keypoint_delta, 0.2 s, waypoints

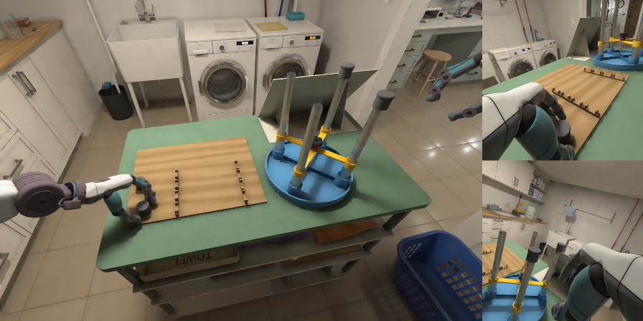R 487 277 457, -37 92 14, -49 -32 81, 40, tips 22 28 153, 30 88 154, 6 88 154. L -303 583 365, 41 91 -9, -33 5 -94, 51, tips 22 -23 153, 30 -94 154, 6 -94 154. Base. Head 6 46. Camera 618, 0 72 70, 100 0 0

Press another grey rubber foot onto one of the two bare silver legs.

R500501500503501496498498504t500499500i500500500m500500500 L500500500502499508497500493t500495500i500505500m500505500
